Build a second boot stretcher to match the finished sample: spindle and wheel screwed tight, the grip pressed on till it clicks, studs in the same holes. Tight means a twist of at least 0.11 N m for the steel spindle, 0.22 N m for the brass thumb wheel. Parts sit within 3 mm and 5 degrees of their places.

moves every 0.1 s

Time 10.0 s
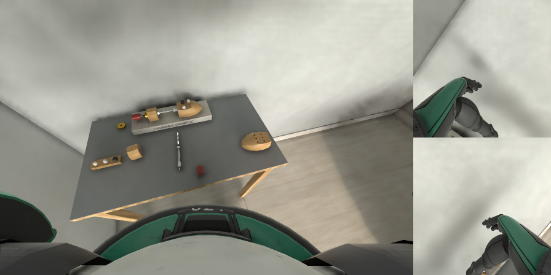C556 R542501348411526537543525587096t515488623i521606624m504606625r487607622l472604602e619542267 L385512318571514569570503429096t515512623i521394624m504394625r487393622l472396602e397585248 E500554

Li496500500m500543488r500533498l502518507
Li495500500m501558464r502561474l505549500
Lm502544455r502555453l507562474
Li498500500m502520465r504531452l505544455
Lm501505485r502507473l503515461
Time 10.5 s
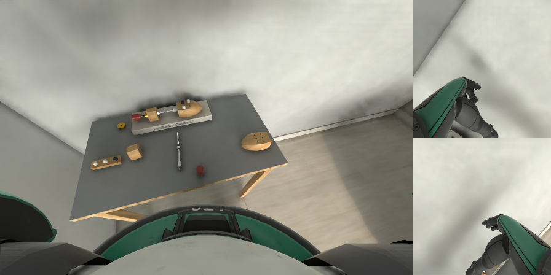C556 R542501348411526537543525587096t515488623i521606624m504606625r487607622l472604602e619542267 L385512318571514569570503429072t515512623i516396624m506455582r490459579l478461581e397585248 E500554

Lm501502493l501500480
Lm500500496r500500495
L500506503501500503500t500495501i500505501m500500497r500499495l501500496
L501520508504500509500t500490501i500510501l500500498
L503534514508501515500t500488501i500511501
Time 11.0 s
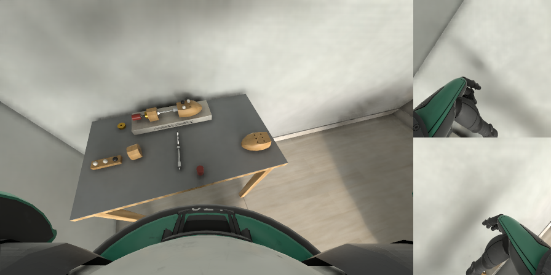C556 R542501348411526537543525587096t515488623i521606624m504606625r487607622l472604602e619542267 L385516320570516570570508429064t515507624i516400625m506456575r490460566l479461560e399587247 E500554

L503543518511501521500t500487500i500513500
L503546519512502525500t500489500i500506500
L503546519512503528500t500494500i500506500
L503543518512503528500t500495500i500505500m500500499
L503541517512504528500t500491500i500511500m500500498r500500498l500500499
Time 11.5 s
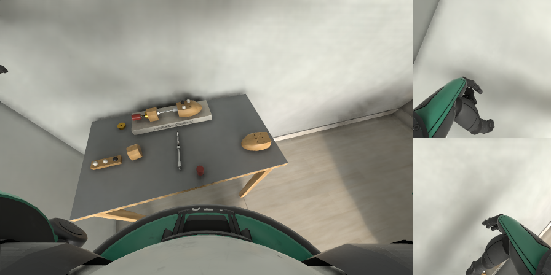C556 R542501348411526537543525587096t515488623i521606624m504606625r487607622l472604602e619542267 L387539329563530572553551432043t515493624i516413625m506456575r490459566l479461560e416597244 E500554

L503539516512505529500t500498500i500503500m500500499r500501500l501500500
L503538515511506529500t500501500i500498500m500500501r500500501
L503537515510506529500m500500501l500500501
L503535515510507529500
L503535514509508529500
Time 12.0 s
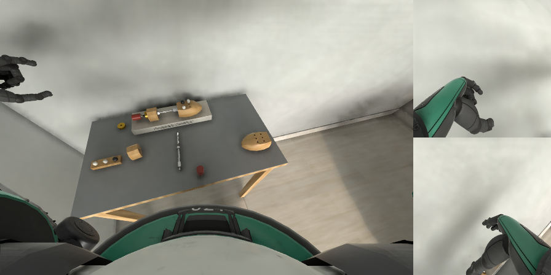C556 R542501348411526537543525587096t515488623i521606624m504606625r487607622l472604602e619542267 L388557337552543574517579441040t515491624i516415625m506456574r490460566l479461560e421599245 E500554

L502535514508509529500
L502535514508509529500
L503534514507510529500
L503534514506510529500
L503535515506511528500
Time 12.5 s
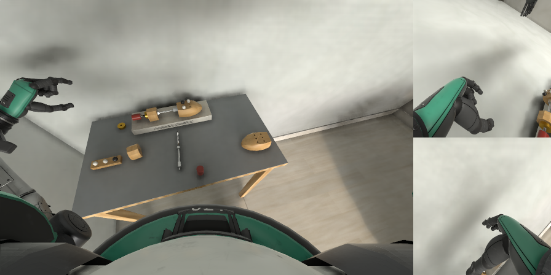C556 R542501348411526537543525587096t515488623i521606624m504606625r487607622l472604602e619542267 L389578345537557574460581457040t515491624i516415625m506456574r490460566l479461560e416596248 E500554

L503536515505511528500
L502536515504512529500
L502537515503512529500
L503538515502512528500
L503540516501513528500
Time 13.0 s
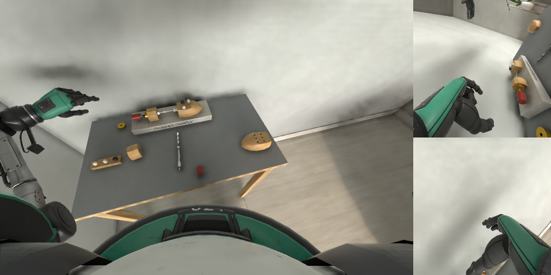C556 R542501348411526537543525587096t515488623i521606624m504606625r487607622l472604602e619542267 L391598354521566572418552476040t515491624i516415625m506456574r490460566l479461560e409592253 E500554

L503542517501513528500
L503545518500513528500
L503547519499513527500
L502544516499511523500
L501540510499508516500
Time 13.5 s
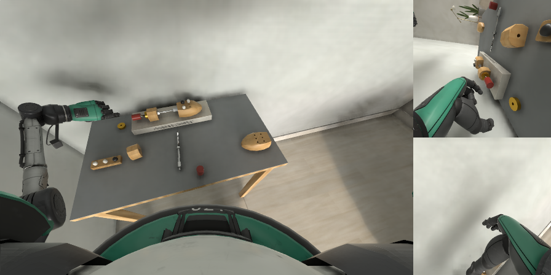C556 R542501348411526537543525587096t515488623i521606624m504606625r487607622l472604602e619542267 L392621363504571570400509497040t515491624i516415625m506456574r490459566l479461560e405587260 E500554

L501529504499505509500
L500514501500502504500
hold
hold
hold
